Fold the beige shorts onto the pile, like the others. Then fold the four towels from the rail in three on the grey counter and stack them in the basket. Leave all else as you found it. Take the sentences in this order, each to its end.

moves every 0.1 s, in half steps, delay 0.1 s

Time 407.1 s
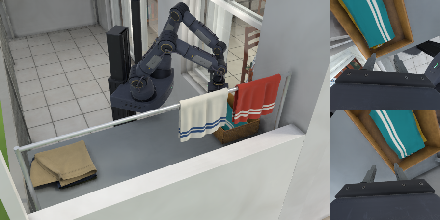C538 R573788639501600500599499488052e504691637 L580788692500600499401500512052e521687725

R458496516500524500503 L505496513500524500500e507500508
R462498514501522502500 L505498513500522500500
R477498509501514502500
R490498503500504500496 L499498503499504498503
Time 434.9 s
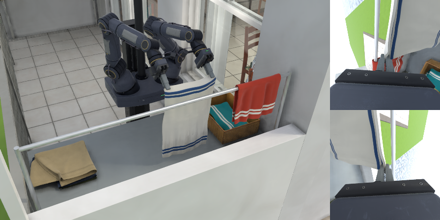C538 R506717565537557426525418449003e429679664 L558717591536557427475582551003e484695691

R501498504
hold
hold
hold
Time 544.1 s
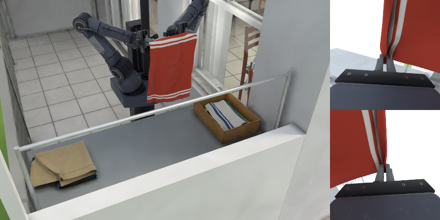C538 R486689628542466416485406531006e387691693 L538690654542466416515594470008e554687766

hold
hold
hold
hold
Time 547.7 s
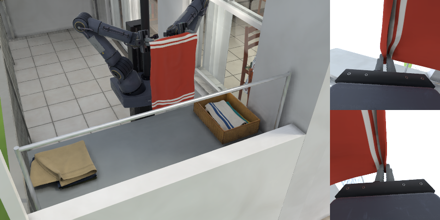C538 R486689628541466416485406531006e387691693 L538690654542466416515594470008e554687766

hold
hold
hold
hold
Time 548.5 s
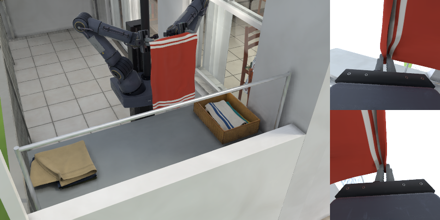C538 R486689628542466416485406531006e387691693 L538690654542466416515594470008e554687766

hold
hold
hold
hold
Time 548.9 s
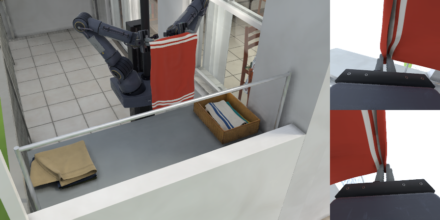C538 R486689628542466416485406531006e387691693 L538690654542466416515594470008e554687766

hold
hold
hold
hold
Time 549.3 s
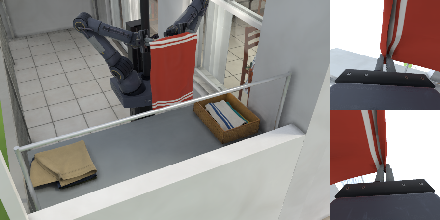C538 R486689628541466416485406531006e387691693 L538690654542466416515594470008e554687766

hold
hold
hold
hold
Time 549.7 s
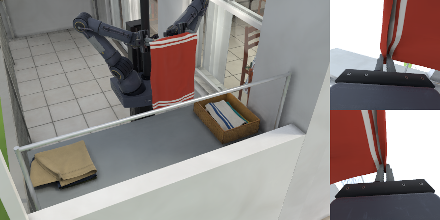C538 R486689628541466416485406531006e387691693 L538690654542466416515594470008e554687766

hold
hold
hold
hold
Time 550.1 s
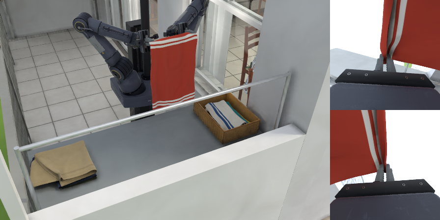C538 R486689628541466416485406531006e387691693 L538690654542466416515594470008e554687766

hold
hold
hold
hold
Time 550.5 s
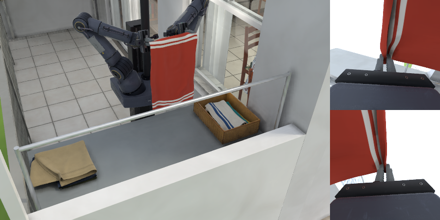C538 R486689628542466416485406531006e387691693 L538690654542466416515594470008e554687766

hold
hold
B499498499
B494489498
B487477497
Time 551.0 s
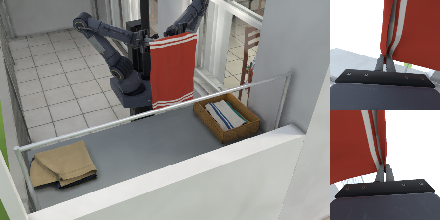C538 R486689628541466416485406531006e387691693 L537690654541466416515594470008e554687766

B484471497
R489498501500500500500 B485473497
B492485498
hold
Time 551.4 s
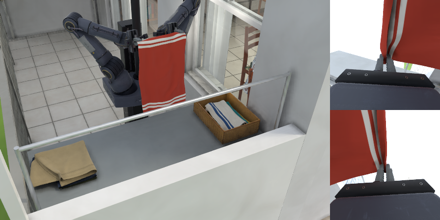C538 R470689629541466415485406531006e375691694 L522689654541466415515594470008e542687766

hold
hold
hold
hold
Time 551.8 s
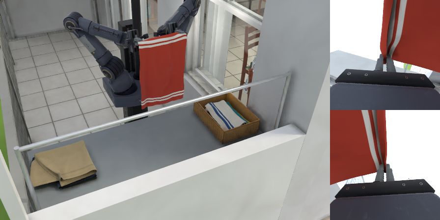C538 R472689629541466415485406531006e374691694 L524690654541466415515594470008e541687766

hold
hold
hold
hold
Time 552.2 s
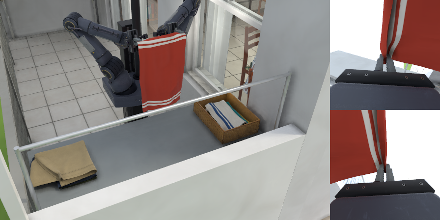C538 R472689629541466415485406531006e373691694 L523690654541466415515594470008e541687766

Le510502494
Le520502487
Le522502485
Le520502487
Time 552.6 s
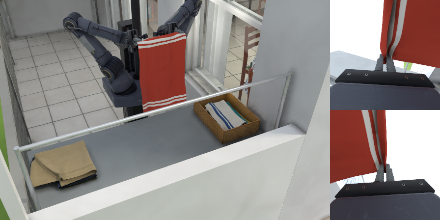C538 R472689629541466415485406531006e373691694 L523690654541466415515594470008e543688764

Le518504486
Le519504484
L500500500e519504484
Le519504484
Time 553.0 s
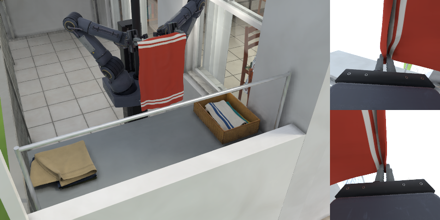C538 R472689629541466415485406531006e373691694 L523690654541466415515594470008e549689760

Le518504486
Le519504484
Le519504484
Le521506483
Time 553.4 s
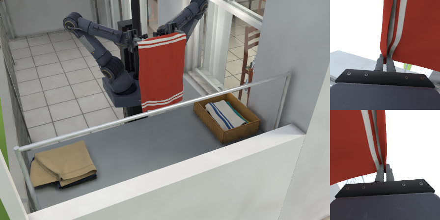C538 R472689629541466415485406531006e373691694 L523690654541466415515594469008e552689758

Le521506483
Le521506481
Le522506479
R505502497 L505502495
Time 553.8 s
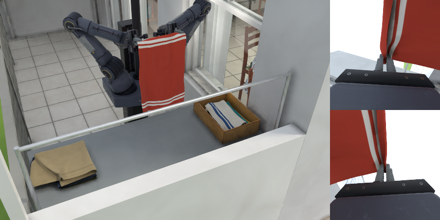C538 R472689629541466415485406531006e373691694 L523690654541466415515594469008e557691753

R514506487 L514506485e506502493
R522508477 L520510478502500500500
R528510472502500500500 L523510473
R529512468 L528510470501500502500
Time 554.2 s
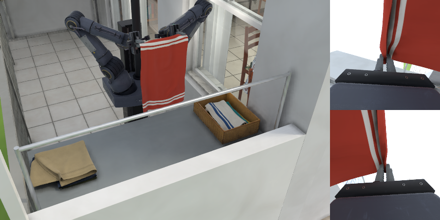C538 R475691625541466415485406531006e377688691 L526691650541467415515594470008e558691752

R529514468502498500500 L529512468501500502500
R529514466504498501500 L527514466504498501500
R530514462505500503500 L528514464506498501500
R531516460505500503500 L528514462505500503500
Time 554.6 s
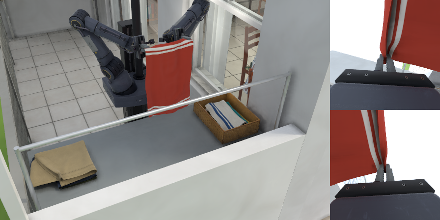C538 R482694618542469415486405528006e385684685 L533694643542469415514595472008e554689752

R533516459505500503500 L529516458505500503500
R532518457507500504500 L527516457507500504500
R530518454509498504500 L528516456509500504500
R528518456509498504500 L528518456509500504500
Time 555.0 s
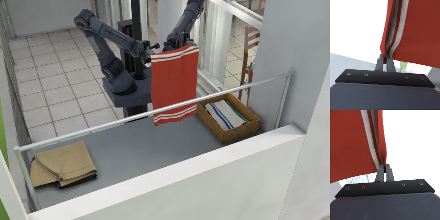C538 R490698607543475413489403522006e396680676 L540698632543475413511597478008e544683749

R526518453509500504500 L528518454509500504500
R527518451511500505500 L527518449509500504500
R525518449511500505500 L524518448511500507500e433478462
R524520446513500505500 L522520448513500507500e434482458
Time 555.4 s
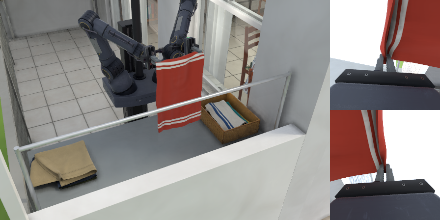C538 R496702595544484412493401515006e403680670 L547703620544483412507599485008e530678742

R523522444516500508500 L522520446516500508500e442486454
R523522444520500509500 L523522442520500509500
R519524443524500512500 L519522443524500512500
R518522447524500512500 L516522446524500512500
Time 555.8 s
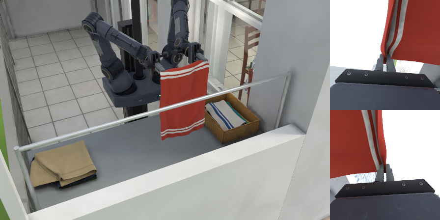C538 R502708582544500410500400500006e409680664 L552708607545500411500600500008e518676731

R516520453524500512500 L517520451524500512500e441502448
R516518454524500512500 L516520453524500512500e427508440
R512516460522500510500 L512516460524500512500
R513512464522500510500 L513512466522502512500
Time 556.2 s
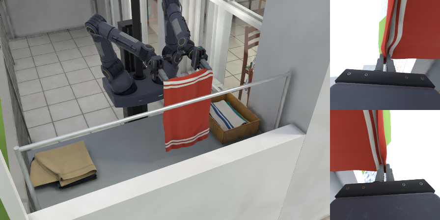C538 R505712573543517411508401485006e412681661 L555712598544517412492598515008e508676722

R512512468522500510500 L508508467520502509500
R511510472522498512500 L509508471520500509500
R508510475520500511500 L507508473520500509500
R510508478520500509500 L510508478520500511500
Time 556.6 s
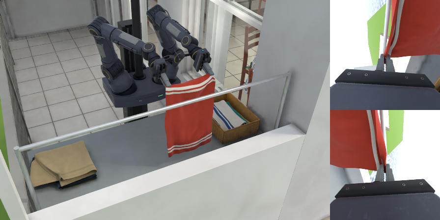C538 R508715565541537416516407467006e418683656 L558715589541536417484593533005e486686701

R509510482518500509500 L511510482518500511500
R508506485516500508500 L508508485516500508500
R505506487516500508500 L505504487516500508500
R504504491513500507500 L504504493515500508500
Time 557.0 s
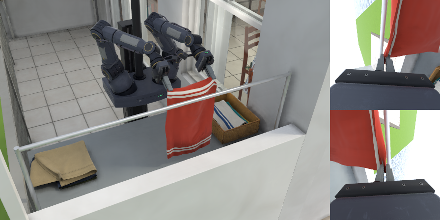C538 R509717561538550422522414455006e422685650 L560717585539550422477587545005e487691691

R502500499507500504500 L502502499
R501498504
hold
hold
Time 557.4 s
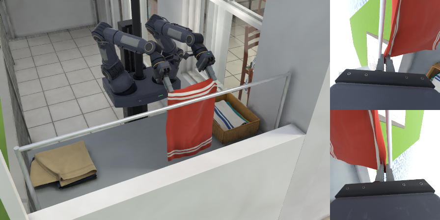C538 R510717560537553424524416452006e423686648 L560717585538553424476585547005e488692690

hold
hold
R501498504 L501498504
hold
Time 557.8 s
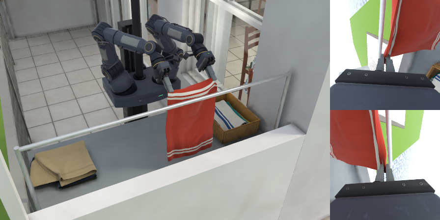C538 R510717560537553424524415452006e423686648 L560717585538553424476585547005e488692690

hold
hold
hold
hold
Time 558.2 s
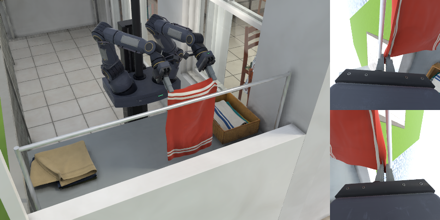C538 R510717560537553424524415452006e423686649 L560717585538553424476585547005e488692690

hold
hold
hold
hold
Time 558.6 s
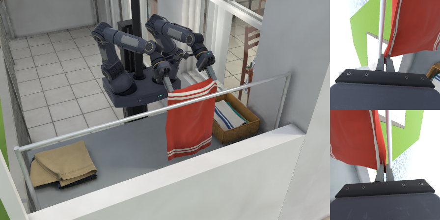C538 R510717560537553424524415452006e423686649 L560717585538553424476585547005e488692690

hold
hold
hold
hold
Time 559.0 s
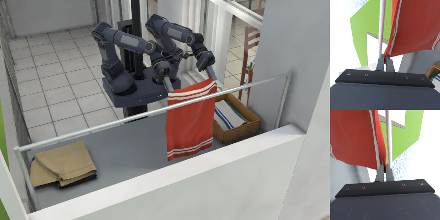C538 R510717560537553424524415452006e423686649 L560717585538553424476585547005e488692690

hold
hold
hold
hold
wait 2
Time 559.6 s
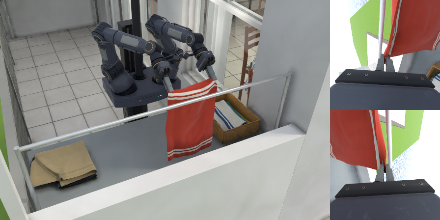C538 R510717560537553424524415452006e423686649 L560717585538553424476585547005e488692690

hold
hold
hold
hold
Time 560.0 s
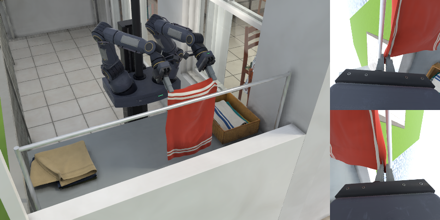C538 R510717560537553424524415452006e423686649 L560717585538553424476585547005e488692690

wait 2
R499510504502500500500 L499512504504500501500
R499524504503500503500 L499524504506502501500
R497530503505500503500 L499530504507502504500e499508489
R497528505507500504500 L499530506507500504500
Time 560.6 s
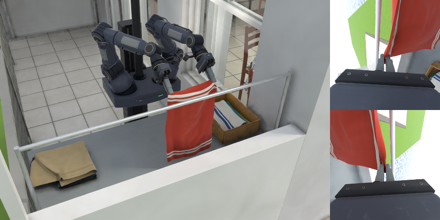C538 R510721560537555425525417451006e423686648 L560721585537555425476583550005e488692690

R496528509509500504500 L496530509507500504500
R494528515509500504500 L492528515509500504500
R490526522509498504500 L490526524509500504500
R486524530509500504500 L486526530509500504500
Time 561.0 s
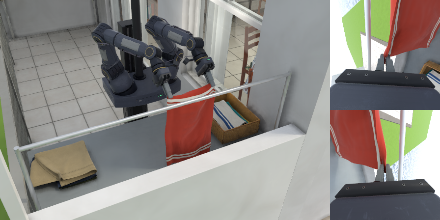C538 R508728563535562430528422445006e422686647 L559728588535562429473579555005e487693689

R483520533509500504500 L485520533509500504500
R484518537509500504500 L484518537509500504500
R482516539507500504500 L482516539509500504500
R481512541507500504500 L482514539509500504500e481498516
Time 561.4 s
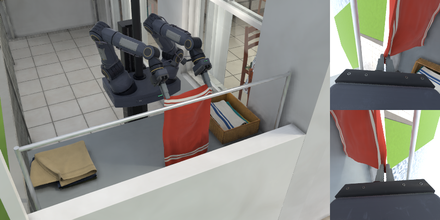C538 R505732570533567434530426440006e419685650 L555733595533567433471574560005e484691693

R481514541507500504500 L481514541509500504500
R482518539507500504500 L481518541509500504500
R484522537507500504500 L484520539507500504500
R484522537507500504500 L484524537507500504500
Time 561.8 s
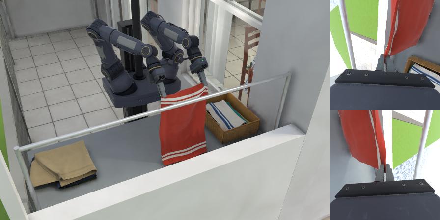C538 R501736578531571437532430436006e415683654 L551736603531572437468570564005e481690698

R482526537507500504500 L484528537507500504500
R483528535507500504500 L483528535507500504500e484502513
R485532535507500504500 L483532535508500502500
R485534535507500504500 L485534535508500502500
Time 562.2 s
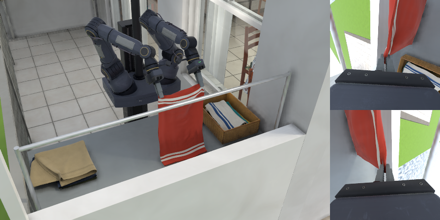C538 R497743585529575441534434433006e412683656 L547743610529576441467566568005e477690702

R483534535507500504500 L485536535507500504500
R485536535507500504500 L485536535507500504500
R485538535507500504500 L485536535507500504500
R485538533507500504500 L485538535507500504500e487502509
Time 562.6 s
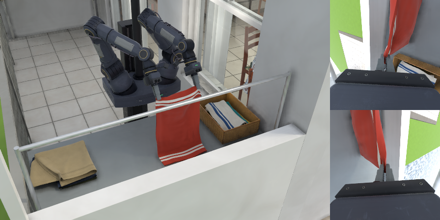C538 R494751592527579445536439429006e411682658 L544751617527579445465561571005e476689706

R483540533508500502500 L485540535507500504500
R483540535508500502500 L485540535507500504500
R485538535507500504500 L485538535507500504500
R485538535507500504500 L485538535507500504500
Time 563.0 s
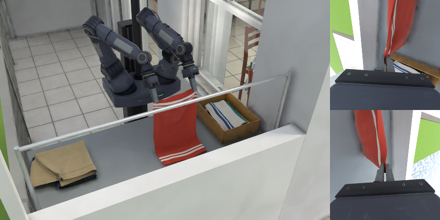C538 R490760599525583450537444426006e409682659 L541760624525582449464557574005e474689708

R485538535507500504500 L483540535507500504500
R485536535507500504500 L483538535509500504500e488506505
R485536535507500504500 L485536535509500504500e487506503
R483536535509500504500 L485536535509500504500e493502504
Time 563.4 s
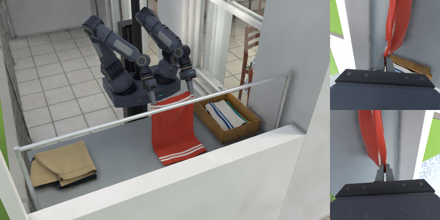C538 R487768606523586454538449423006e409682660 L537768631522586454462551577005e472689710

R485534535509500504500 L485534535509500504500
R485534535509500504500 L485534535509500504500
R485534535509500504500 L485534535509500504500
R485534535509500504500 L485534535509500504500
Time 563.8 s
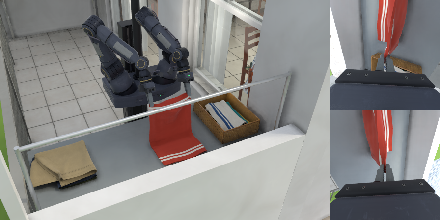C538 R483775613521589459540454420006e409682660 L534775638520589459461545580005e472689711

R485534533509500504500 L485534533509500504500
R485534533509500506500 L485534533509500504500e493504496
R485534533509500506500 L485532533509500504500
R486530531509500504500 L486530531509500504500
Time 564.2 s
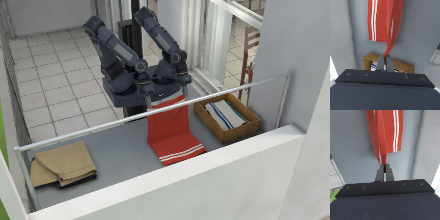C538 R480784620517593466541462417006e410682658 L530784645517592466459538583005e471690711

R486530531509500504500 L486532531509500504500
R486530530507500504500 L486530531509500504500
R486530530507500504500 L486530530509500504500
R486528530509500504500 L487528528509500504500
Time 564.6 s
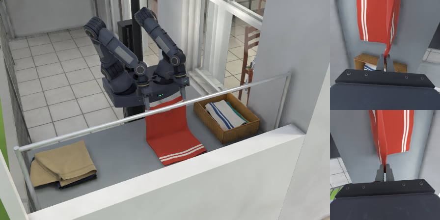C538 R477791626514595472542468415006e412683656 L527791651514595472458531585005e471690710

R487528528509500504500 L489528528509500504500e498504491
R489526528507500504500 L489526528507500504500e498504491
R489526526507500504500 L489526528507500504500e501502490
R489524526507500504500 L489524526509500504500
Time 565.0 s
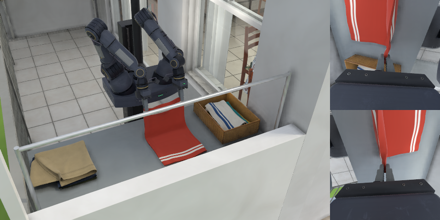C538 R474797632511597477543475413006e414683654 L525797657511597478458525587005e471690708

R488524524507500504500 L490524524507500504500
R490522522508500502500e514502495 L490522524507500504500
R490520522508500502500e514502495 L490520522507500504500
R491516520505500503500e510504492 L493518519505500503500
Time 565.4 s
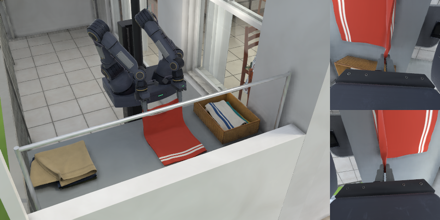C538 R472802636509598483544481412006e417684652 L523802661509598483457519588005e472691706

R495510513 L495510513
hold
hold
hold
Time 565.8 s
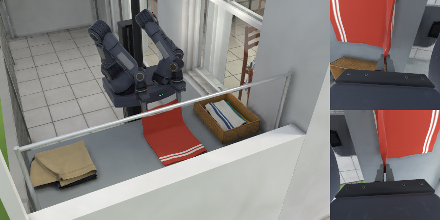C538 R471803637508598484544482412006e418684651 L522803663508598484457518588005e473690706

hold
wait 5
R502504499507500504500 L502504500509500504500
R503508495515500508500 L503508495516500508500
R504512491520500509500 L506512491520498509500
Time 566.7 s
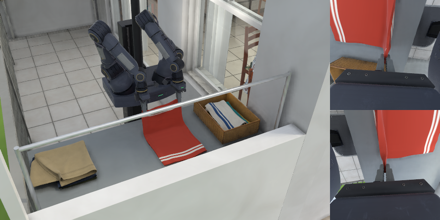C538 R471804637505599489544488411006e419686649 L522804662505599490456511589005e473692701

R504512491522500510500 L506512491520500509500
R504512491522500510500 L504512491522500512500e510526443
R505514489520500511500 L507514489522500512500
R505516487520500511500 L507516487520500511500
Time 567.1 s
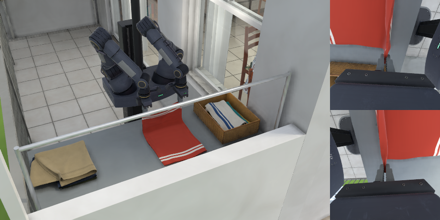C538 R473807634497600505545506411006e421692639 L524807659497600506456493589005e476698689

R508516485520500511500 L508516485520500511500
R508518484520500509500 L511518482520500509500
R509520482520500509500 L511520480520500509500
R512522478518500509500 L512522478518500509500
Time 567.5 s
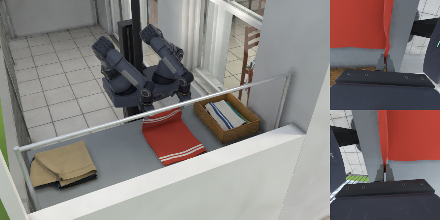C538 R474811630490597521543523413006e425700630 L526811655490597521457476587005e482704677

R514524477516500508500 L514524477516500508500e528546447
R513524474516500510500 L512526476516498510500e528550447
R513526474516500510500e523556458 L512526476516500510500e533548453
R513528474515500508500e515562456 L513526474515500508500
